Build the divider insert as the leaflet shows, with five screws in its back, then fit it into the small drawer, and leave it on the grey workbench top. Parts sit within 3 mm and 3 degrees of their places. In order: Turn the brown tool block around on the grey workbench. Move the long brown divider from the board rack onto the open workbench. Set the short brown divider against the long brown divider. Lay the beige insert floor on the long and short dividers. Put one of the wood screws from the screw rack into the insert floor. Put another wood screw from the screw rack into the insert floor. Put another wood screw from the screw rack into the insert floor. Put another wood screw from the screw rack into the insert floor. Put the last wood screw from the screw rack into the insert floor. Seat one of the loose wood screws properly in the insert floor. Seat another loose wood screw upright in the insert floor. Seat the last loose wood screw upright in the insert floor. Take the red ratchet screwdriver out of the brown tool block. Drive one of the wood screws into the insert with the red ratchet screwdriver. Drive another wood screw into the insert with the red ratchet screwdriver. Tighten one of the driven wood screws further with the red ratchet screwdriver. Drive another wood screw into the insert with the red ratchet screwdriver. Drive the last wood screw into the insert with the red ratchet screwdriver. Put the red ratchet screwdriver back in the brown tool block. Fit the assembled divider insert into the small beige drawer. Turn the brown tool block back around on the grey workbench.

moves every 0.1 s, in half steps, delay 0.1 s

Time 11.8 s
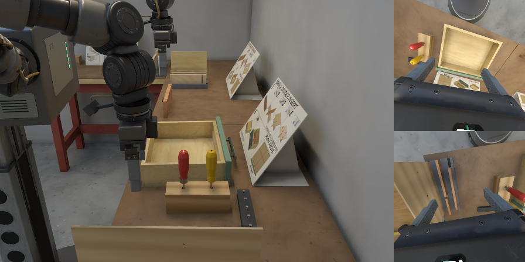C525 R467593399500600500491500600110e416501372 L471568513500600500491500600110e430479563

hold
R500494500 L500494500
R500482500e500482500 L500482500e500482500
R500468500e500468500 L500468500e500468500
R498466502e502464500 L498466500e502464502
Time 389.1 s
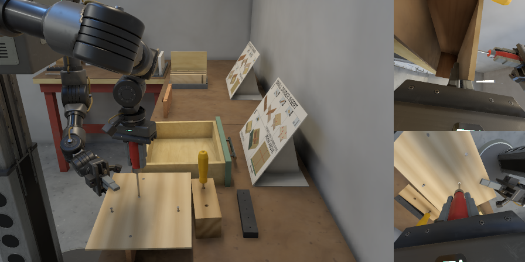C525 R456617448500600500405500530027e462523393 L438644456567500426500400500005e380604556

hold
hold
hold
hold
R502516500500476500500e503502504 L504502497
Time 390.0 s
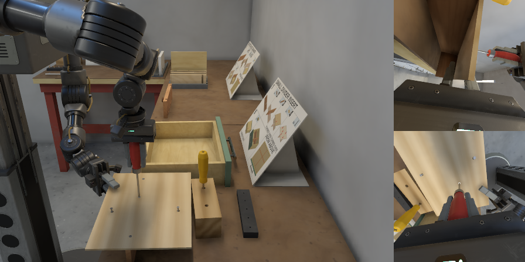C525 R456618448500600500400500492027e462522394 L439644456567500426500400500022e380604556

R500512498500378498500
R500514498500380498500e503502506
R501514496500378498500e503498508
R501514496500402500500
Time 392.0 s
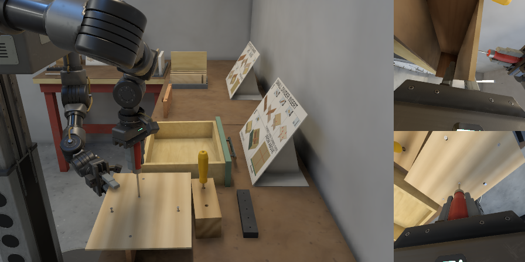C525 R456618448499600500445500417027e463521395 L439644456567500426500400500022e381604556

R502518500500540500500e500510500
hold
hold
R502518500502504500500
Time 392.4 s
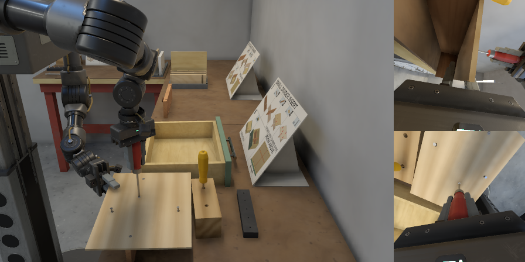C525 R456618448500600500428500430027e463521395 L439644456567500426500400500022e381604556

hold
R502518500502510500500
R502518500502524500500
R504518499502534500500
R504516499502538498500
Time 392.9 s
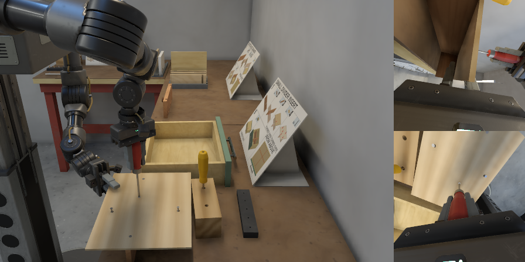C525 R456618448500600500424500435027e463521395 L439644455567500426500400500022e381604556

R502516500502532498500
hold
hold
hold
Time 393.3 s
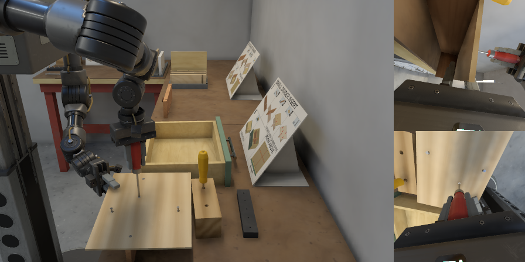C525 R456618448500600500414500450027e463522394 L439644455567500426500400500022e381604556

R504518497502518500500
R504518497502530500500
R504518497502538500500
R504518497502538498500
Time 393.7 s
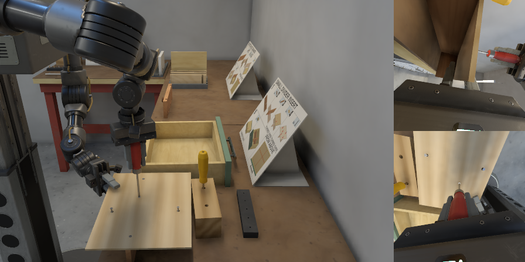C525 R456618448500600500410500457027e462522394 L439644456567500426500400500022e381604556

R504518497502528500500
hold
R504518499500508500500
hold
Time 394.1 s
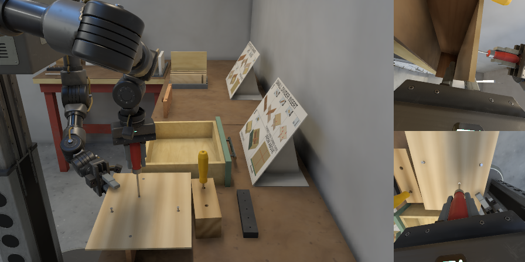C525 R456618448500600501404500471027e462522393 L439644456567500426500400500022e381604556

hold
R502500500500490498500
R502482502502478498500
R502470514500478500500
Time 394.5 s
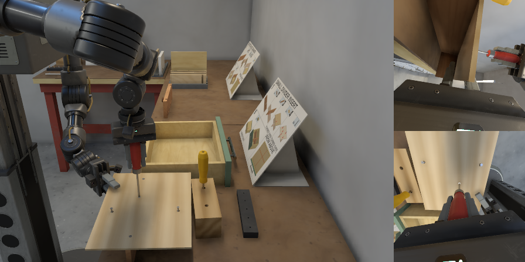C525 R456618448500600501405500469027e462522394 L439644456567500426500400500022e381604556

R502468530500486498500e519472532
R496478555500492500500e526484557
R494488572500494500500e530492573
R497500579e530504583
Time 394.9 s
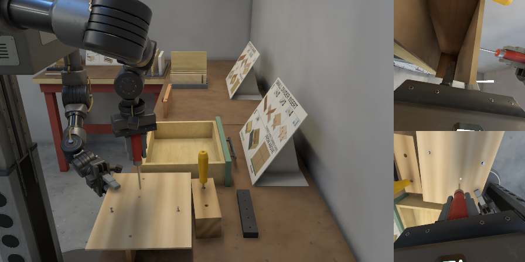C525 R456613453501600501409501458027e465518399 L439644455567500426500400500022e381604556

R501506577500496500500e525508579
R501506563500494500500e517510566
R498506547500494500500e511510549
R498504527e506504527
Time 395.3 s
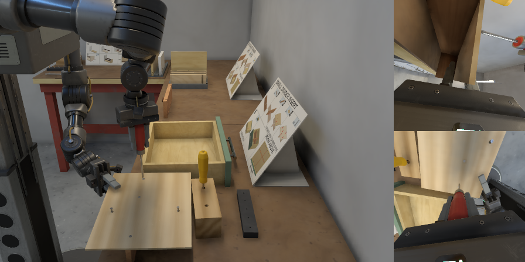C525 R456613468500600501411500455027e470519415 L439644455567500426500400500022e381604556

hold
L500500500
hold
hold
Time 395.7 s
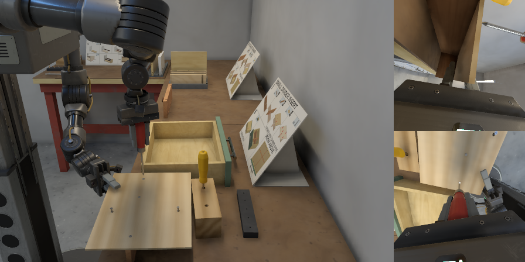C525 R456614472500600501411500454027e471520418 L439644455567500426500400500022e381604556

R498510500502484500500
R496518501502468500500
R496522501502452500500
R498518500500442500500
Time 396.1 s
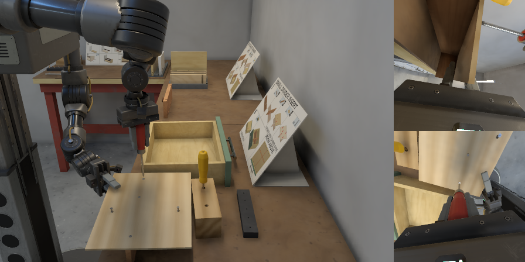C525 R455616472500600502418501442027e471522418 L439644456567500426500400500022e381604556

R498514500500422500500
R500514500500402500500e501500508
R500512500500390500500e503492508
R500512498500388500500e503492508
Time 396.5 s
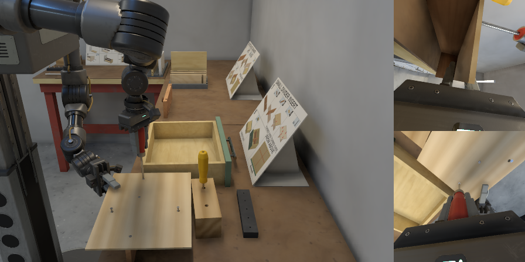C525 R455618472500600501454501411027e471522419 L439644455567500426500400500022e381604556

R500514498500388500500e503496506
R500514498500390500500e501500508
R502514498500388502500e501500506
R502516498500388502500e501498510
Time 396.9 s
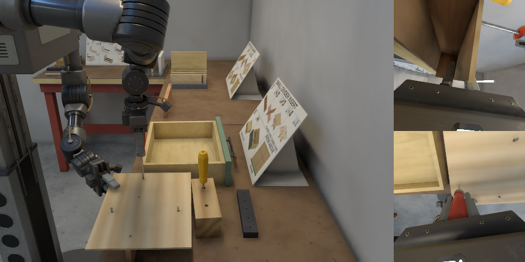C525 R455618471499600500537500407027e472518421 L439644456567500426500400500022e381604556

R502516498500388500500e502496514
R500518498500388500500e502500514
R502518498500388500500e502498512
R502518498500396502500
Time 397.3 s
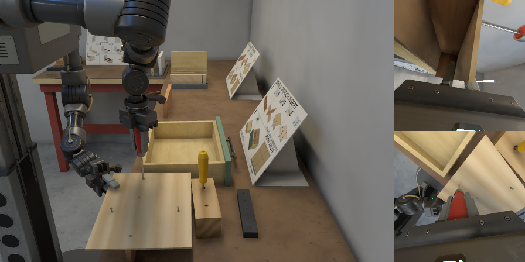C525 R455618471500600499587500451027e472516423 L439644456567500426500400500022e381604556

R502520498500430502500
hold
R502520498500494500500
hold
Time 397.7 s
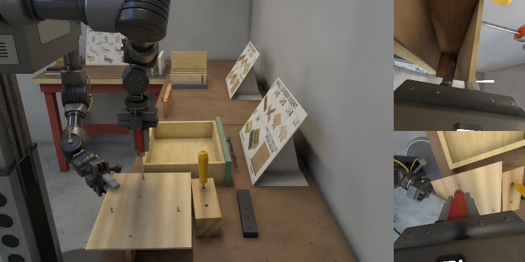C525 R455618471500600499600500499027e472514424 L439644456567500426500400500022e381604556

hold
hold
R502520498502524500500
R502520500502546500500
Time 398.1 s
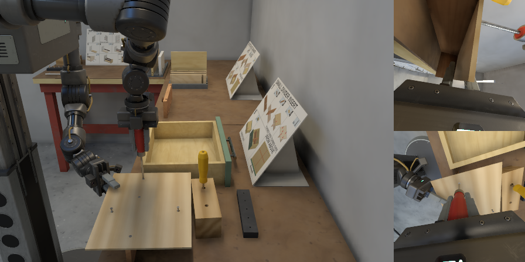C525 R455618471500600499600500499027e472514424 L439644456567500426500400500022e381604556

R502520500502558500500
R502520500502560500500
R500520500502562500500
R500520502502560500500
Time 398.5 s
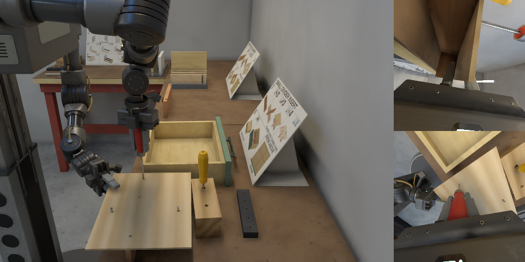C525 R455618471500600499593500464027e472516423 L439644456567500426500400500022e381604556

R500520500502542500500
R502520500
R502520500502508502500
hold
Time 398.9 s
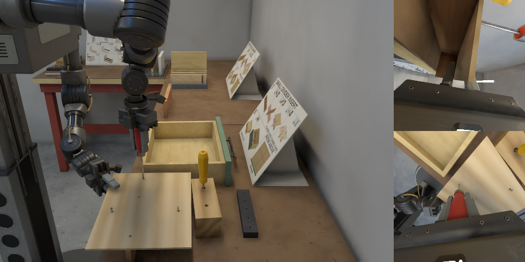C525 R455618471500600499584500445027e472517422 L439644456567500426500400500022e381604556

hold
R502518502502518500500
R502518502502532500500
R502518502502540500500
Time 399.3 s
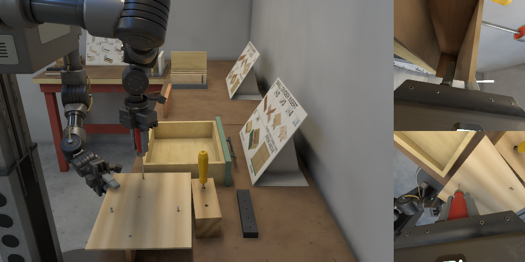C525 R455618472500600499581500441027e472517422 L439644456567500426500400500022e381604556

R502518502502540500500e499514494
R502518502502528500500e499512496
hold
hold
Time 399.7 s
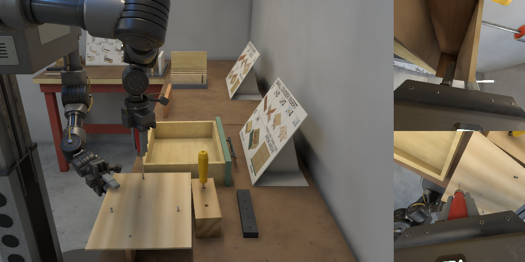C525 R455618472500600499568499427027e472517423 L439644455567500426500400500022e381604556

hold
R502518502504518499500
R502518502504532499500
R502518502502540500500
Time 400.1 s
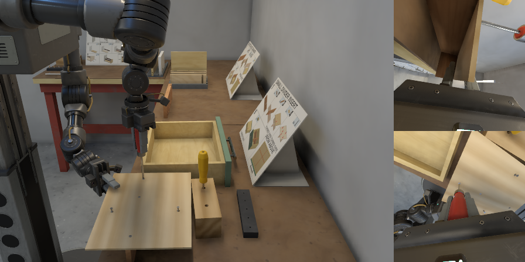C525 R455618472500600499564500423027e472517423 L439644456567500426500400500022e381604556

R502518502502538500500
R502518502502528500500
hold
hold
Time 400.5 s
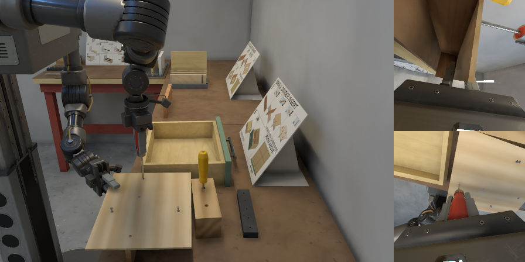C525 R455618472500600499547499412027e472518422 L439644456567500426500400500022e381604556

hold
R502520500504516499500
R502520500502530500500
R502520500502538500500
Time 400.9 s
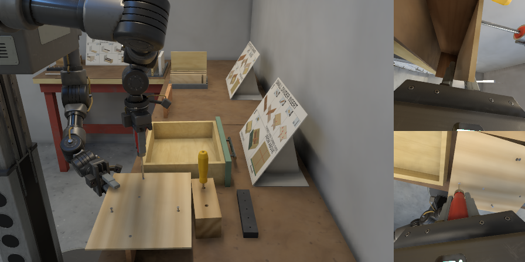C525 R455618472500600499543500410027e472519422 L439644456567500426500400500022e381604556

R502520500502538500500
R502520500502528500500
hold
hold
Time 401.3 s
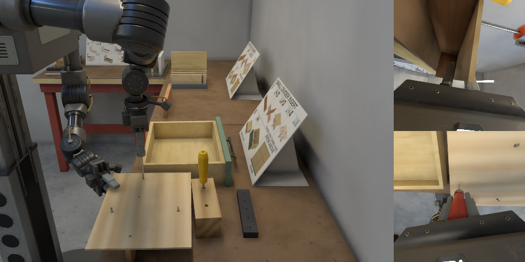C525 R455618472500600500526500403027e472520421 L439644456567500426500400500022e381604556

hold
R502520502502518502500
R502520502502532502500
R502520502502540500500
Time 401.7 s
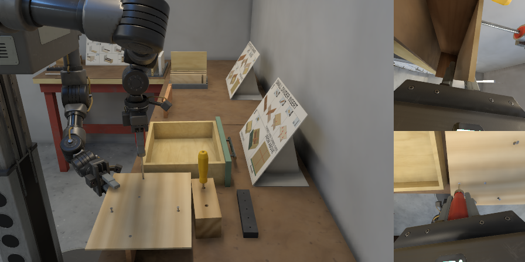C525 R455618472499600499520499402027e472520421 L439644456567500426500400500022e381604556

R500520502502540500500e498516498
R500520500502528500500
hold
R502520500
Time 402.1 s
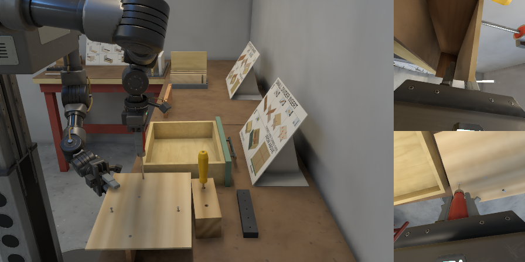C525 R455618472500600499501499400027e472520421 L439644456567500426500400500022e381604556

hold
hold
R502520500502518500500
R502520500502532500500
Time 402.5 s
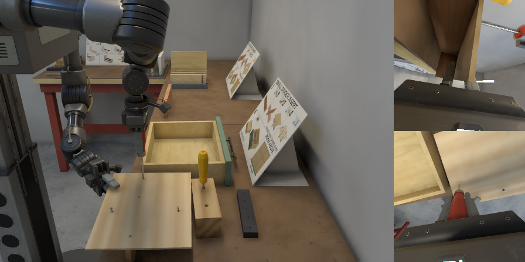C525 R455618472500600499501499400027e472520421 L439644455567500426500400500022e381604556

R502520502502540500500
R502520502502538500500
R502520502502526500500
hold
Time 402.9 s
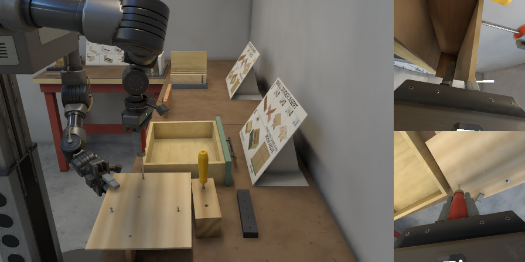C525 R455618472500600499479499402027e471521421 L439644455567500426500400500022e381604556

R502520500
hold
hold
R502520500502520500500
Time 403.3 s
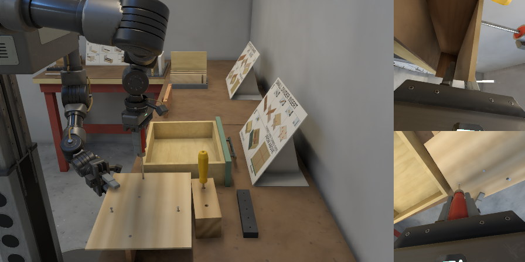C525 R455618472500600499477499403027e471521421 L439644456567500426500400500022e381604556

R502520500502536500500
R502520500502544500500
R502520498502542500500
R502520498502530502500
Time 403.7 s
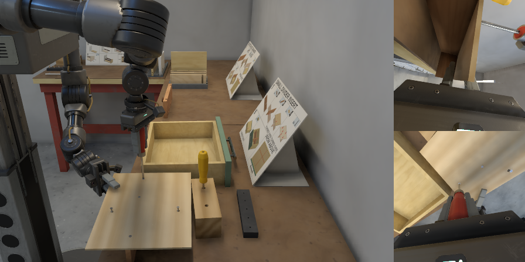C525 R455618472500600499458499409027e471522420 L439644456567500426500400500022e381604556

hold
R502520500502510500500
R500520500502508500500
hold
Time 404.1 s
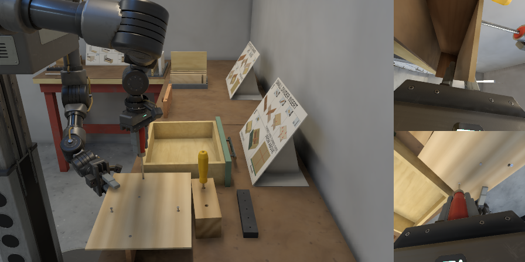C525 R455618472500600500452500412027e471523420 L439644456567500426500400500022e381604556

R502520500502518502500
R502518500502536500500
R502518498502540500500
R502518498500528500500
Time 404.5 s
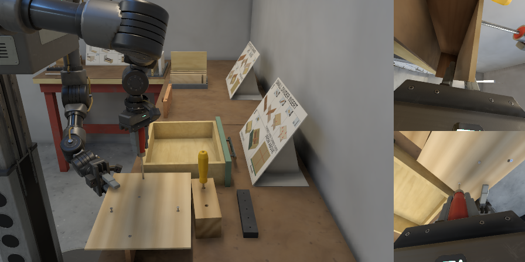C525 R455618472500600500442500418027e471523419 L439644456567500426500400500022e381604556

hold
hold
hold
R502502498502494500500e500492502
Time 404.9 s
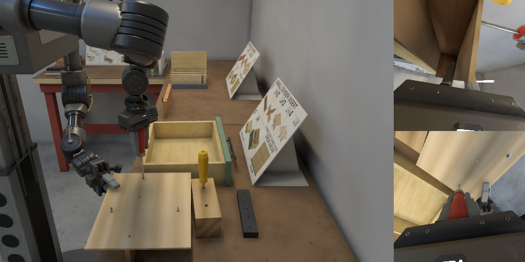C525 R455618472500600500438500422027e471523419 L439644456567500426500400500022e381604556

R502486498502480500500e502478500
R502474488500478500500
R502468471500486500500
R499482448500494500500
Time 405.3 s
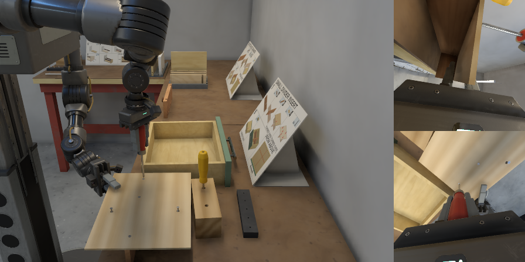C525 R456614469500600501447500415027e471519417 L439644456567500426500400500022e381604556

R498494428500496500500
R499504419500496500500
R502506425500494500500
R502508441
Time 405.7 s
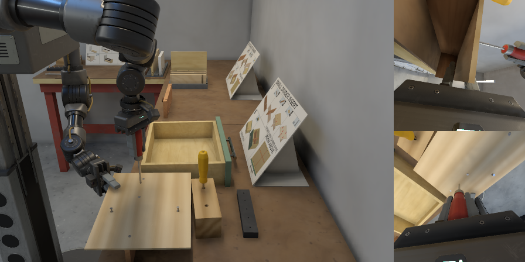C525 R456613457500600501450501414027e468518405 L439644455567500426500400500022e381604556

R501506462498496500500
R500504482
R501502492
hold
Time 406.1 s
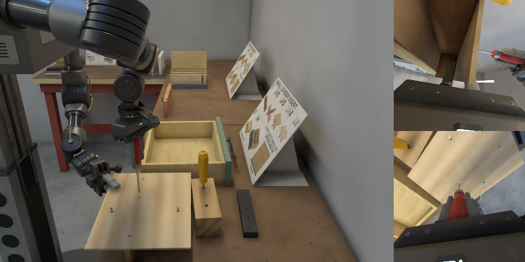C525 R456615449500600500452500412027e464518396 L439644455567500426500400500022e381604556

hold
hold
R499504494500484500500
R498508488500466500500
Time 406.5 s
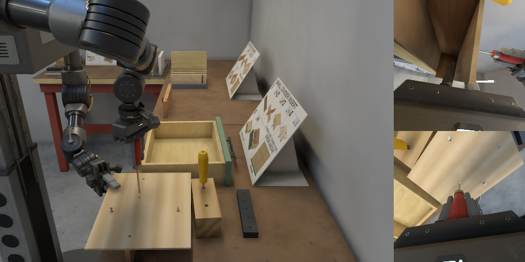C525 R456615449500600500455500411027e464518395 L439644455567500426500400500022e381604556

R498512488500452500500
R499514492502442500500e496504499
R499512496502420500500
R500508498500400498500
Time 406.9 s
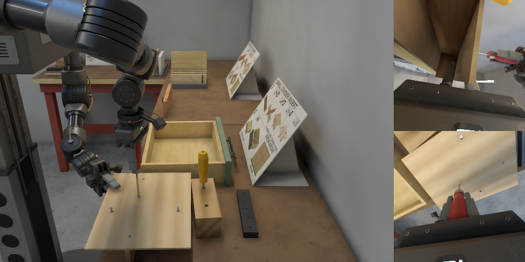C525 R456617447499600500486500401027e463519394 L439644455567500426500400500022e381604556

R500508500500386498500
R502510500500382500500e503500506
R502512498500382500500e503498504
R502512498500384500500e502500502
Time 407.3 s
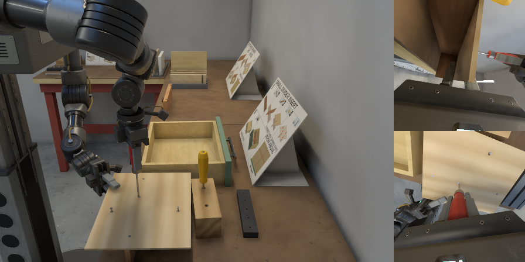C525 R456617447500600500559500419027e463518395 L439644456567500426500400500022e381604556

R502514498500384500500e502502502
R501514496500384500500e500504500
R501516496500384500500e502500502
R502518498500390500500
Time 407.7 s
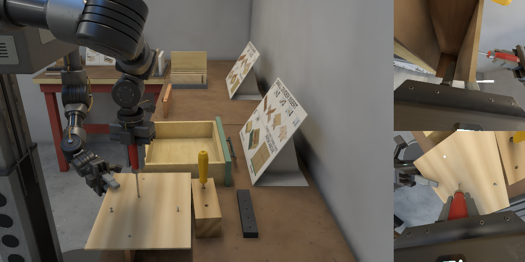C525 R456617447500600500599500486027e464517395 L439644456567500426500400500022e381604556

R502518498500426500500
R502518498500468500500
hold
hold
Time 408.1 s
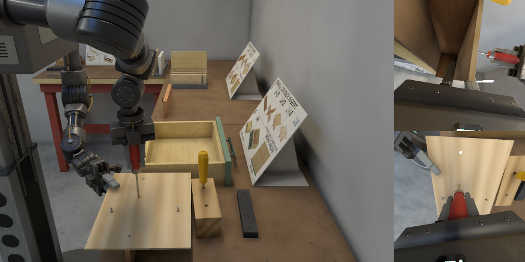C525 R456617447500600500596500529027e464515395 L439644456567500426500400500022e381604556

R500508498500524500500
R500500500500552500500
R500494502500584500500
R499492504500608500500e502496502
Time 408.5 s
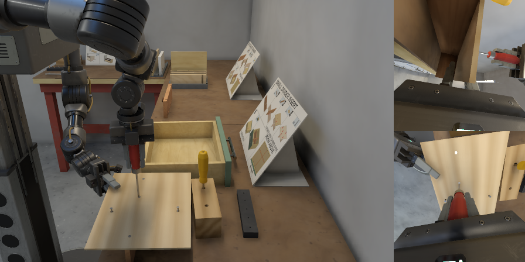C525 R456617447500600500600500507027e464516395 L439644455567500426500400500022e381604556

R497492505500620500500
R496496503500618500500
R498498502500594500500
R500500500500566500500
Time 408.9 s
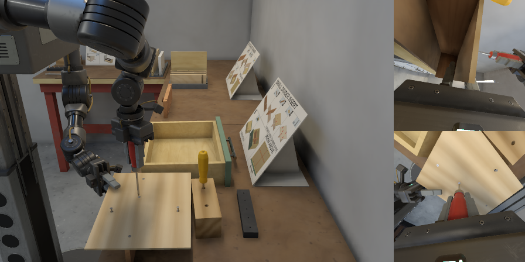C525 R456616448500600500576500435027e464516395 L439644456567500426500400500022e381604556

R500500500500534500500
hold
R500498500500502500500
hold
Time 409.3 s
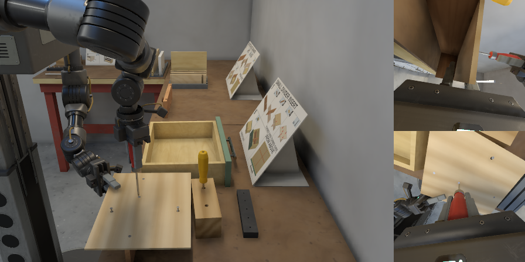C525 R456616447500600500560500420027e464517395 L439644455567500426500400500022e381604556

hold
R502504502500490500500
R502506502500476502500
R500508502500462502500
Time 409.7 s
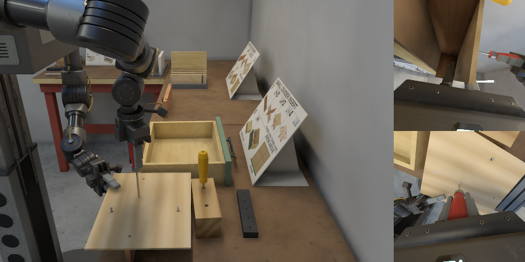C525 R456616447500600500563500422027e463517395 L439644455567500426500400500022e381604556

R500508502500452500500e503500506
R500508500500432500500e503498508
R500508500500412500500e503498508
R502510500500402500500e503500506
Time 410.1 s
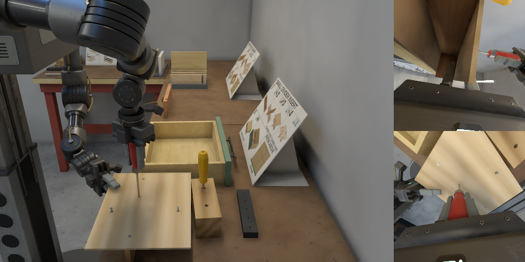C525 R456617448499600500588501453027e464517396 L439644456567500426500400500022e381604556

R502510500500398500500e503502504
R502506500500400500500e503498504
R502508500502400500500
R502510500500398500500
